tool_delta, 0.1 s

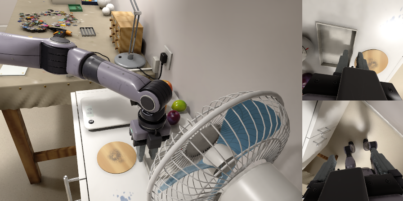R -266 337 130, 0 100 0, -44 0 -90, 94. L 43 508 402, 0 100 0, -95 0 -32, 25. Camera 1351, 7 61 79, 99 -11 0

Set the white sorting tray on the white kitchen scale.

R500500500 L499500513
